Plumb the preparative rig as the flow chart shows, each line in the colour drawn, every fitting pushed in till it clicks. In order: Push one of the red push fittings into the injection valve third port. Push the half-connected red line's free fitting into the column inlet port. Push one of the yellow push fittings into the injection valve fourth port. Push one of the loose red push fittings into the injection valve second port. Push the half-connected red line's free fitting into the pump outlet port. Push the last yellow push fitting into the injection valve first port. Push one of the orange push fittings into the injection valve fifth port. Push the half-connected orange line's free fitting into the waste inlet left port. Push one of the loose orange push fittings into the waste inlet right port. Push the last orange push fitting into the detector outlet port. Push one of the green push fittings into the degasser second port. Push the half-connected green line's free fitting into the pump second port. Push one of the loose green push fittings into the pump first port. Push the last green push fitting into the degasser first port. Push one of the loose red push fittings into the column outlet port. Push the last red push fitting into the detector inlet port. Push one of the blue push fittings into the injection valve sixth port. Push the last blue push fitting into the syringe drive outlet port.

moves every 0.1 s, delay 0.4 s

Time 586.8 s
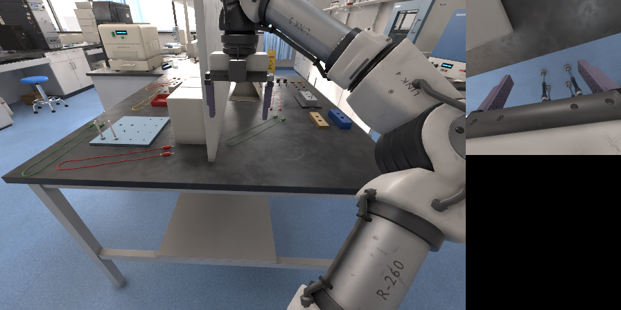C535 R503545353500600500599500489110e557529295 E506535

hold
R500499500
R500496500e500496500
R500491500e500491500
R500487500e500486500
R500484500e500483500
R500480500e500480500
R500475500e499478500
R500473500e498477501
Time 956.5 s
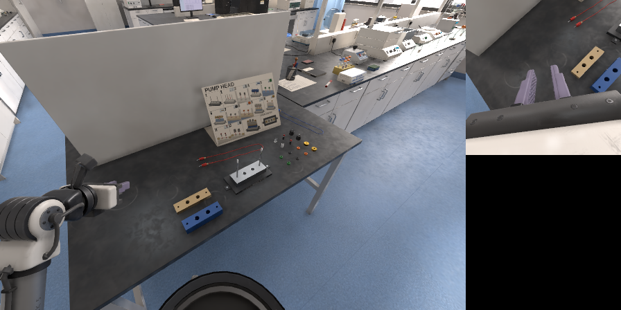C544 R420608332502564577600500497026e428628218 E492544

R505503508496495500500
R511507515492489500500
R515509520490486500500
R514509520490484499500
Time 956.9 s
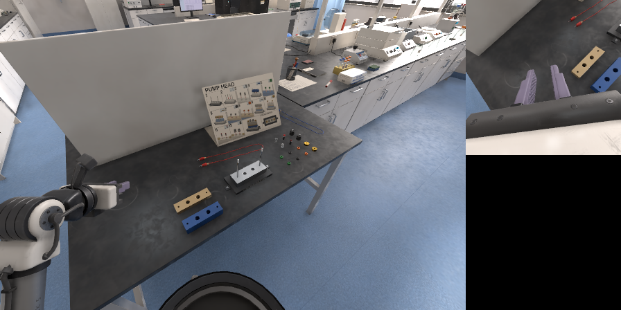C544 R420608332502564577600500497026e428628218 E492544

R515509521489484498500
R516509522489483497500
R516510523490483497500
R516510523490483497500e488479549
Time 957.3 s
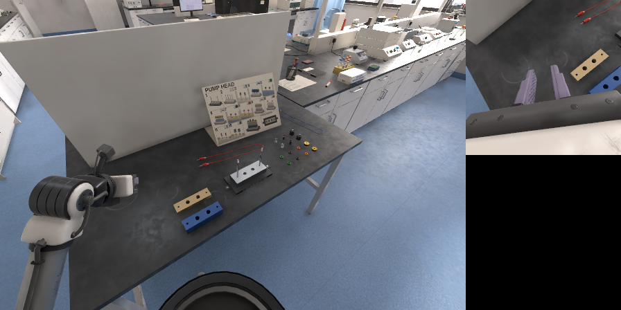C544 R425611339489573567599500515026e420621228 E492544

R517510523491483496500e491475549
R517510523491483496500e491466545
R517511523492483495500e492459540
R517511524493482495500e496457541
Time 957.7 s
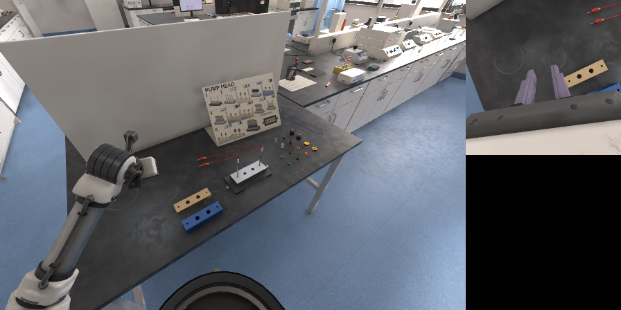C544 R432615348479583551592500538026e414613247 E492544

R517511525494482495500e500461540
R517511525495482495500e505464541
R517511525496481495500e509474540
R518511526497481496500e512476540
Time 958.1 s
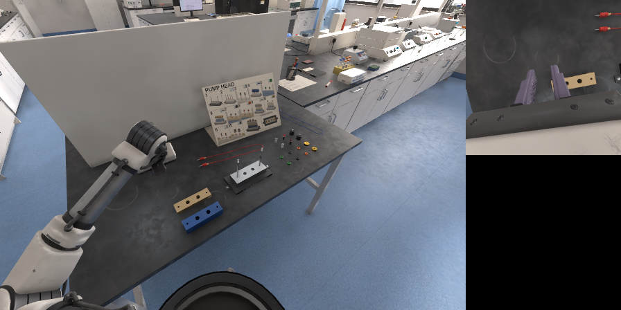C544 R439620358473590535580500560026e411597264 E492544

R518512527498481497500e516486541
R518512527498481497500e518495539
R519513527499481498500e520491538
R519513527500481499500e522491537
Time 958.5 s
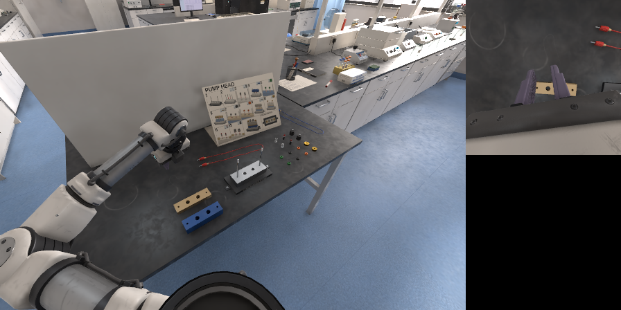C544 R446624369472593522561500579026e414585281 E492544

R519512527501480500500e524495536
R519512527501480501500e528503537
R518512527501481502500
R518514526501481503500
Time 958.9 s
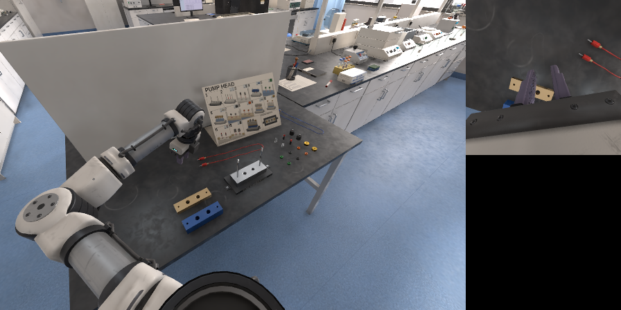C544 R453630380469594512538500593026e422581297 E492544

R517517525501481504500
R517517525501481505500
R515520523500482506500
R514522520500482506500
